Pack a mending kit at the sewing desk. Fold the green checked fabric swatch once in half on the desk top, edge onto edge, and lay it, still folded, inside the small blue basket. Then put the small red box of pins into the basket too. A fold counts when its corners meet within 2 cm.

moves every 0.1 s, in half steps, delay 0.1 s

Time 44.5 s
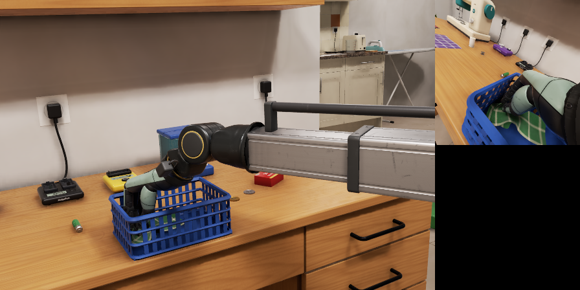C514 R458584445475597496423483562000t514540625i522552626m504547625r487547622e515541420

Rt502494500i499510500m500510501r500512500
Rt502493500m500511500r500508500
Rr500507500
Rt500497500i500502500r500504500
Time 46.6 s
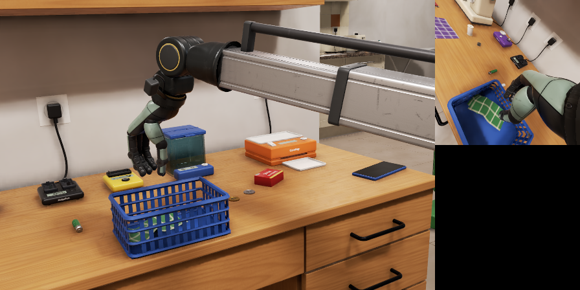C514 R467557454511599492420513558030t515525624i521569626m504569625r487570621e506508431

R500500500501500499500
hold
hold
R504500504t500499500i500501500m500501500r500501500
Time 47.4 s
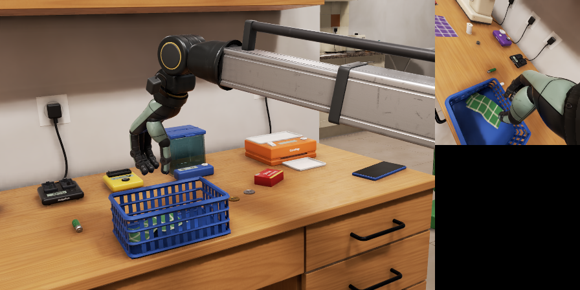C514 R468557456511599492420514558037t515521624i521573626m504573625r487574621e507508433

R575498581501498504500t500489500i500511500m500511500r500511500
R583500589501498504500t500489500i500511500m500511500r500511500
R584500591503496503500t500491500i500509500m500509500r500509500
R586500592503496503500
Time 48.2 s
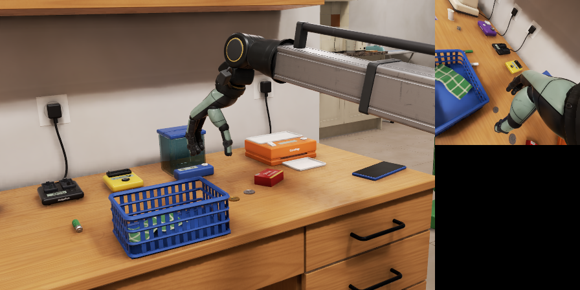C514 R497557487507600495417509555076t515502625i521592626m504592625r487593622e534509458

R587500591503498503500
R586500592503498503500
R584500591504498504500
R582510588504496504500
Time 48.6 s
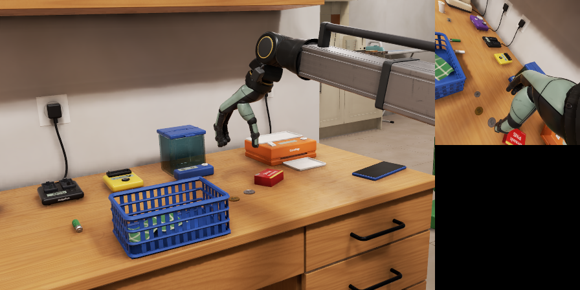C514 R513557503505600496416506554076t515502625i521592626m504592625r487593622e549510473

R576524582
R560544564503498503500
R541560544503498503500
R523574522503498503500
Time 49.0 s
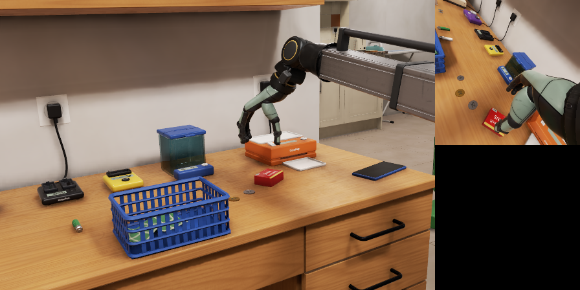C514 R526561519502600498415503552076t515502625i521592626m504592625r487593622e562514486

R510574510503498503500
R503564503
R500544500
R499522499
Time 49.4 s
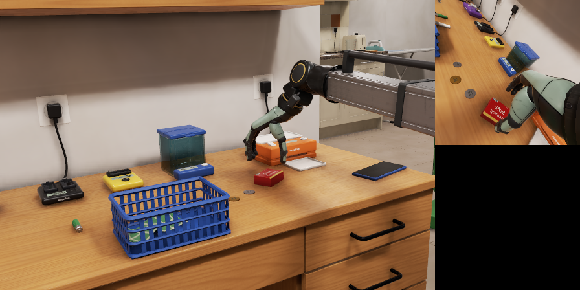C514 R529575522500600500414500551076t515502625i521592626m504592625r487593622e566526488

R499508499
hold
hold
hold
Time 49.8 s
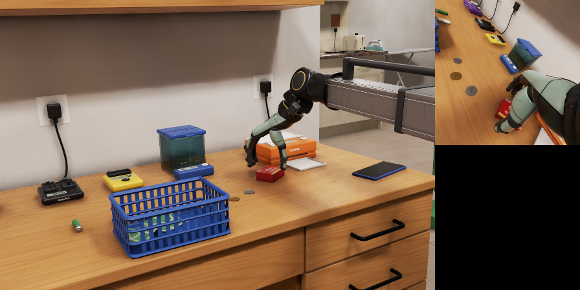C514 R530578522500600500414500551076t515502625i521592626m504592625r487593622e566529488

hold
R502498511500502500500
R506498527500504500500
R512500551500510500500
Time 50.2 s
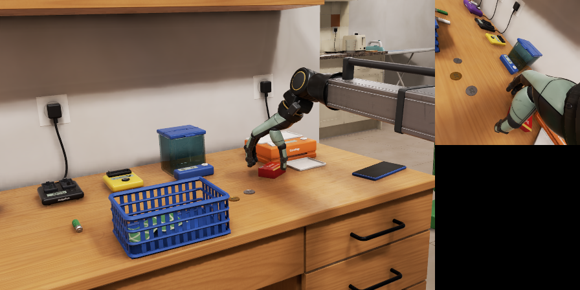C514 R530578522500600500414500551076t515502625i521592626m504592625r487593622e566529489

R516500567500514500500
R516500570500514500500
R512498554500510500500
R507498531501506499500
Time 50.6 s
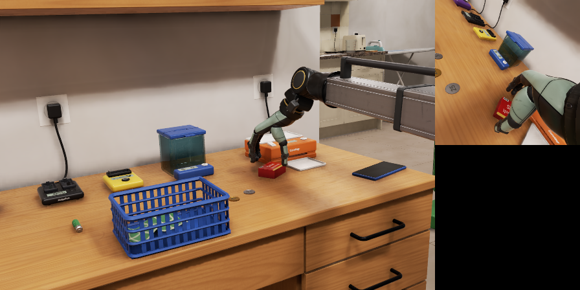C514 R532578533500600500418500558076t515502625i521592626m504592625r487593622e567529497

hold
hold
hold
R500508500
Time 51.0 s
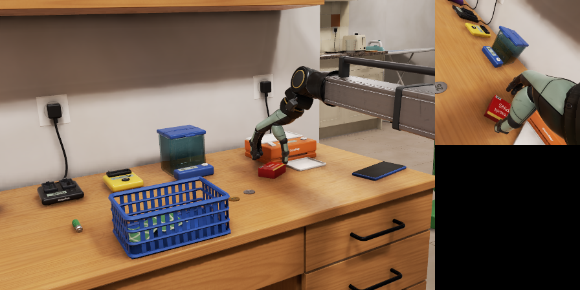C514 R533578537500600500420500560076t515502625i521592626m504592625r487593622e567528501

R500518500500498500500
R501528501500496500500
R501530501500494500500
R501528501
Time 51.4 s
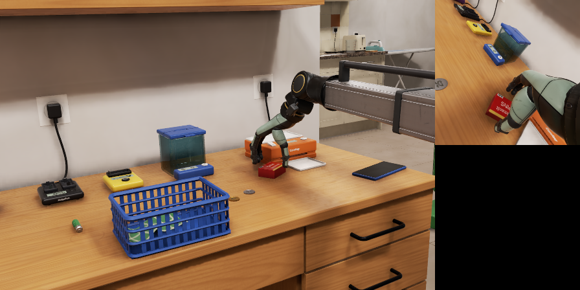C514 R534582537500600500419500558076t515502625i521592626m504592625r487593622e567531501

R500524500500496500500
R500514500
hold
hold
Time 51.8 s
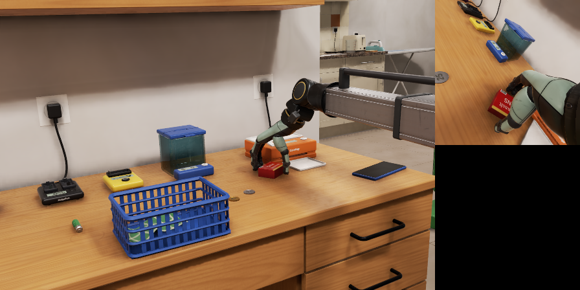C514 R534586538500600500418500557076t515502625i521592626m504592625r487593622e568535502

Rt500501500m500498500r500498500
Rt500505500i500496500m500495500r500495500
Rt500508500i500493500m500491500r500491500
Rt500510500i500490500m500490500r500490500
Rt500511500i500489500m500489500r500489500
Rt500510500i500489500m500489500r500489500
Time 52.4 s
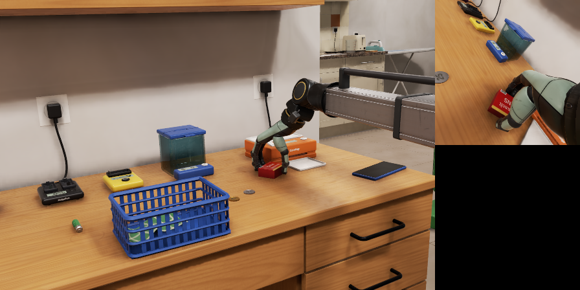C514 R534586538500600500418500557061t515509625i521586626m504584625r487585622e568535502

Rt500510500i500489500m500495500r500495500
Rt500497500i500495500m501500500r500495500
Rt500504499i500498499m501499499r500499500
Rt501516497i499492498m500495499r500498500
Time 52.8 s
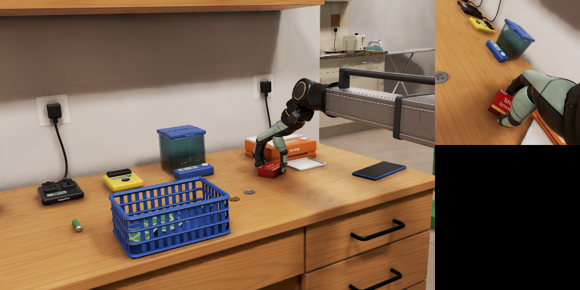C514 R534586538500600500418500557047t515514625i521576626m504577626r487576622e568535502

Rt502529494i499488497m500492498r500497499
Rt502529493i499485497m500492498
Rt501529493i500483497m500490498r501496499
Ri500482497
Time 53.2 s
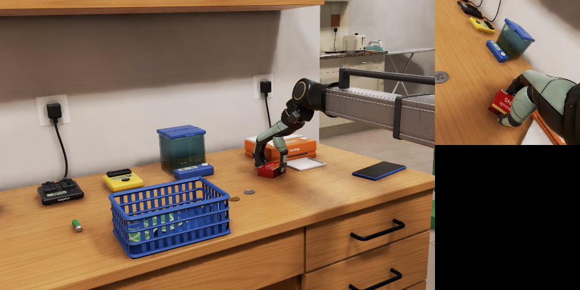C514 R534586538500600500418500557044t516517624i520576625m504576625r487575621e568535502

Rm500490498
Ri500483496
hold
hold
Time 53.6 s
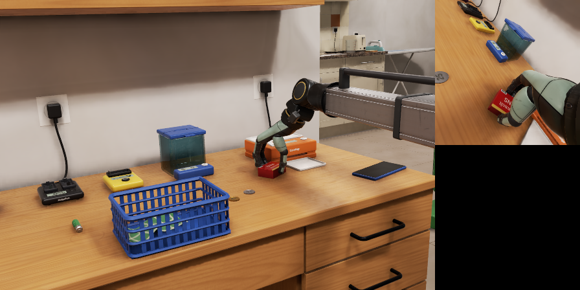C514 R534586538500600500418500557043t516516624i521575626m504575625r488574621e568535502

R495486494500498500500
R491472487500494500500
R484446474500490500500
R477428464500486500500
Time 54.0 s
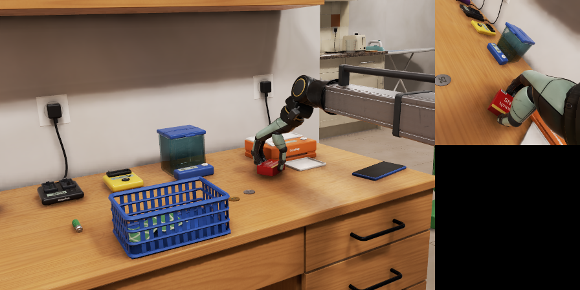C514 R533583536500600500416500555043t516516624i521575625m504575625r488574621e568533501

R472416455500482500500
R469416449500480500500
R463424439500480500500
R456434429500480500500
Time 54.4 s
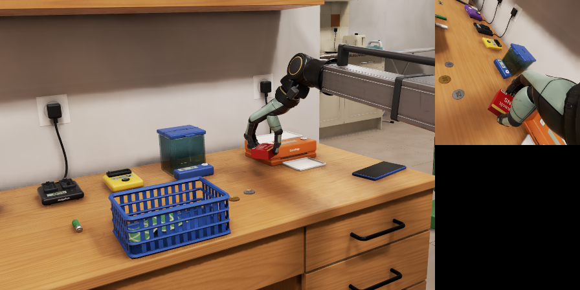C514 R528568528500600500411500545043t516516624i521575625m504575625r488574621e565521497

R446452416500478500500
R440470406499478501500
R434484397499478501500
R434494394499478501500t500529493r500497500
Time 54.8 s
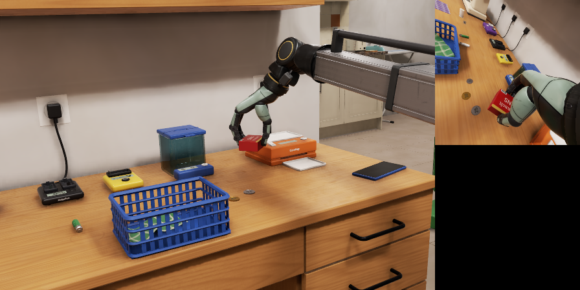C514 R518560512500600500405500533043t516516624i521575625m504575625r488574621e558513487

R436498393500478500500
R434500394500478500500
R433498393500478500500
R434498394499478499500
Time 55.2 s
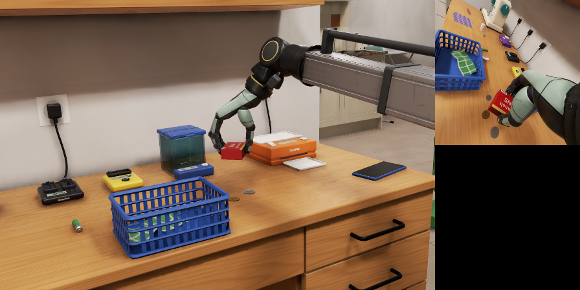C514 R506560493500600501402500519043t515516624i521575625m504575625r487575622e549513472

R434498394499478499500
R434500394499478501500
R434500394499480501500
R436498396499480501500
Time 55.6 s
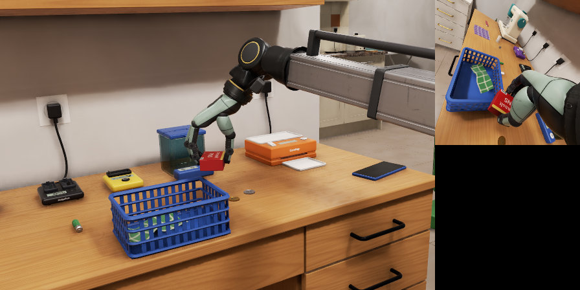C514 R494560473500600500400500505043t515516624i521575625m504575625r487575622e539513458

R437498400500480500500
R442498409500480500500
R457498431499486501500
R472498455499490501500
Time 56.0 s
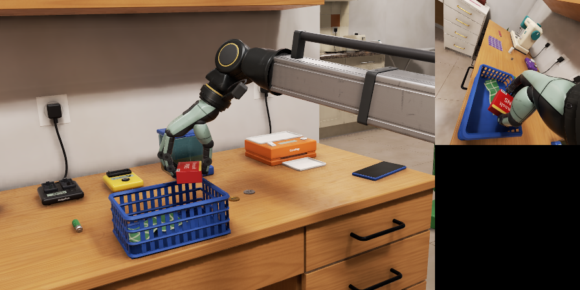C514 R483560455500600501400500493043t515516624i521575625m504575625r487575622e529513445

R484500477
R491500487
hold
hold
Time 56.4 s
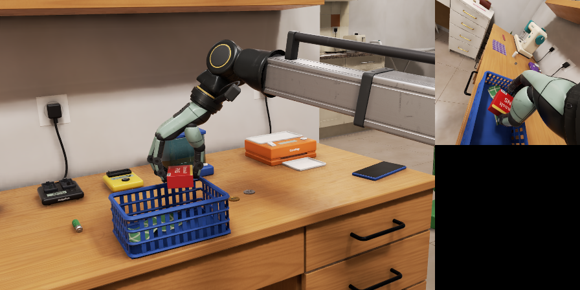C514 R480560451500600500401500490043t515516624i521575625m504575625r487575622e525513441

Rt500529493m501490497r500496499
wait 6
R500512500
R500528500
R500548500
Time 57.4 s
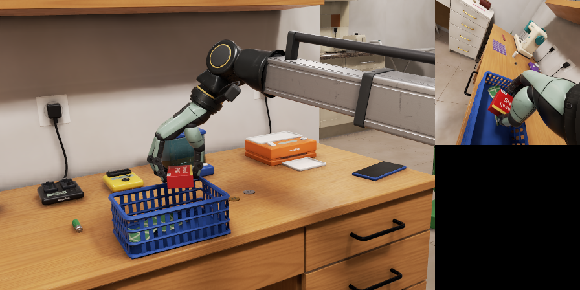C514 R480560451500600500401500490043t515516624i521574625m504575625r487574622e525514440

R500562500
R499570499
R500570497
R500558497
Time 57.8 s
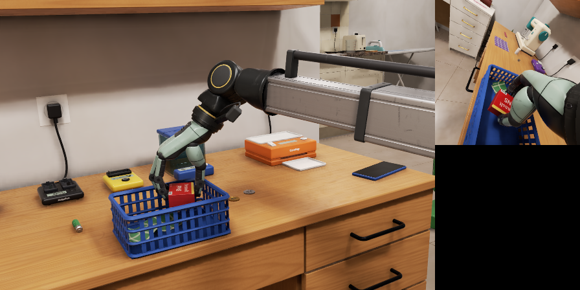C514 R480571450500600500401500490043t515516624i521574625m504575625r487574622e526523440

R500544500
R500530500
R500526500
R500522500
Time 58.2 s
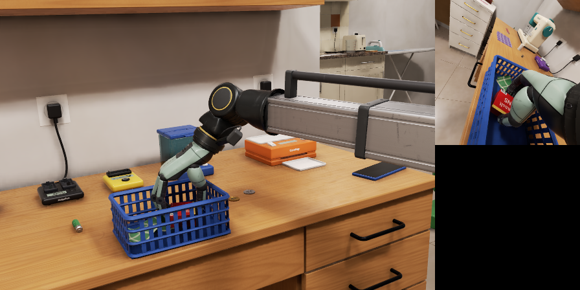C514 R480580450500600500401500490043t515516624i521574625m504575625r487574622e526531440

R500518500
R500512500
hold
hold
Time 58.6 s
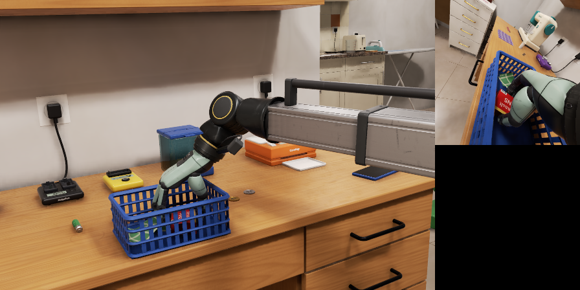C514 R480584450500600500401500490043t515516624i521574625m504575625r487574622e526534440

hold
Rt501522496i499488498m500492498r500497500
Rt500508499i500496499m500497499r500499500
Rt500499500i500501500m500501500r500501500
hold
Ri500501500m500501500r500501500
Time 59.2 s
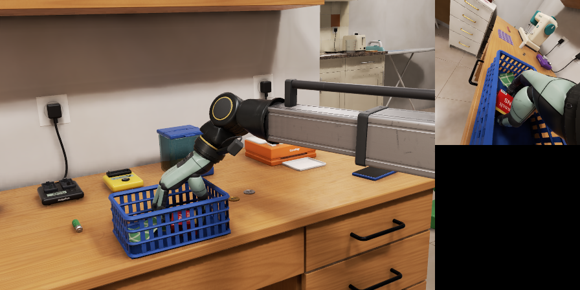C514 R480584450500600500401500490046t515514625i521575625m504575625r487575622e526534440

Rt500501500i500501500m500501500r500501500
Rt500498500i500503500m500503500r500503500
Rt500495500i500507500m500507500r500507500
Rt500496500i500505500m500506500
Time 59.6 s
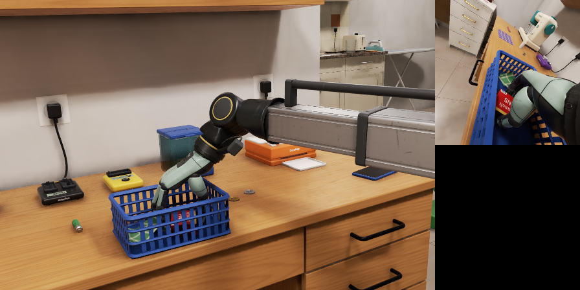C514 R480584450500600500401500490050t515513625i521578625m504578625r487577622e526534440

Rt500499500m500503500
R499496499
R499486499
R500472500t500501500
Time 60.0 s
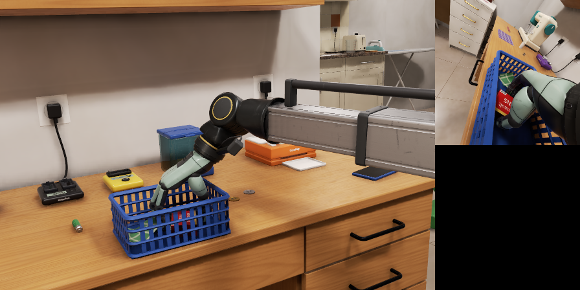C514 R480584450500600500401500490057t515510625i521582625m504582625r487583622e526534440

R499444501
R499420501
R499400501
R501392499
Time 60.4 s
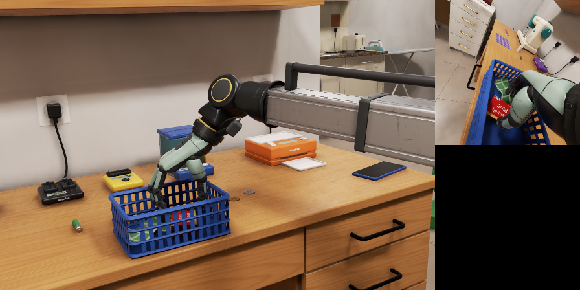C514 R480573450500600500401500490056t515511625i521582625m504582625r487583622e526526440

R504390493
R508394485
R517404465
R529418446
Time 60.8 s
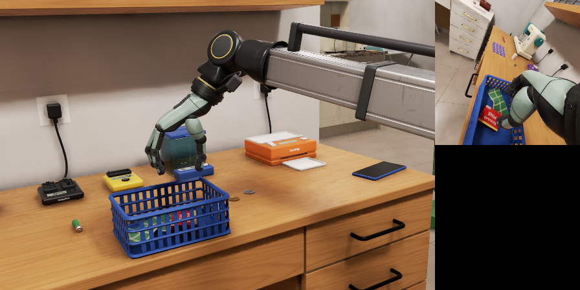C514 R481553448500600500401500490056t515511625i521582625m504582625r487583622e526510439

R538438429
R538454426
R529470440
R518482461
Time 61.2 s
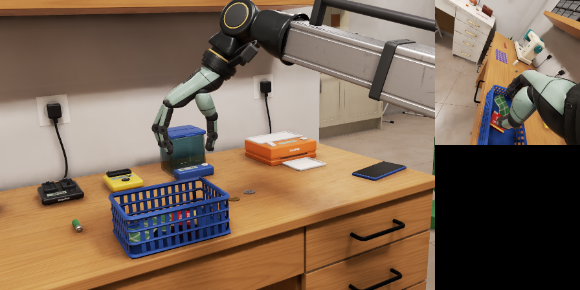C514 R487542436500600500401500490056t515511625i521582625m504582625r487583622e532499428

R511492482
hold
hold
hold
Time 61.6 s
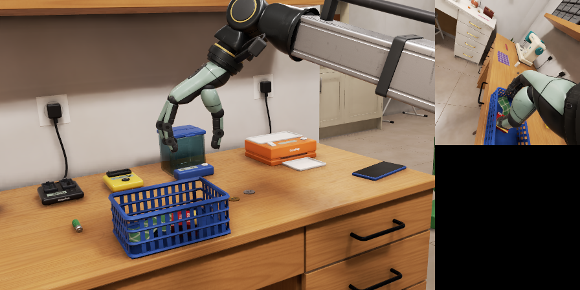C514 R489540432500600500401500490056t515511625i521582625m504582625r487583622e535497424

hold
hold
hold
hold
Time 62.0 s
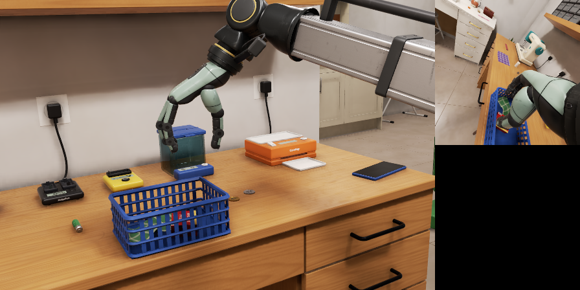C514 R489540432500600500401500490056t515511625i521582625m504582625r487583622e535497424

hold
hold
hold
hold
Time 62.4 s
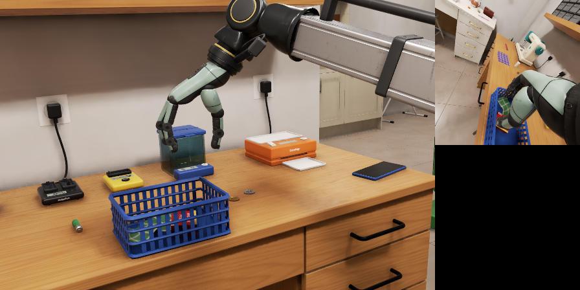C514 R489540432500600500401500490056t515511625i521582625m504582625r487583622e535497424

done
